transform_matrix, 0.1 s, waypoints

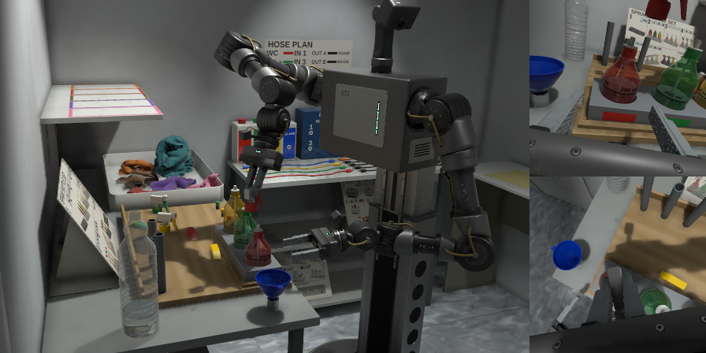R 530 4 254, 46 18 -87, 36 -93 0, 14. L 443 81 91, 90 -41 -14, -41 -91 -1, 88. Base. Camera 1287 1106 695, -56 -77 -29, -81 58 2
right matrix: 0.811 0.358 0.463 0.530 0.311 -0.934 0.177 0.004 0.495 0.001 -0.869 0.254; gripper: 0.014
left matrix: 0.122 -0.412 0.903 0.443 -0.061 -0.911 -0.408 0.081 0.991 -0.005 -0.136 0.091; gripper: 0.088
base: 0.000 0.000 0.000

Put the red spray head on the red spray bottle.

right matrix: 0.784 0.423 0.455 0.525 0.366 -0.906 0.212 0.033 0.502 0.000 -0.865 0.238; gripper: 0.000
left matrix: 0.122 -0.413 0.902 0.443 -0.060 -0.911 -0.409 0.081 0.991 -0.005 -0.136 0.091
base: -0.001 0.000 0.001
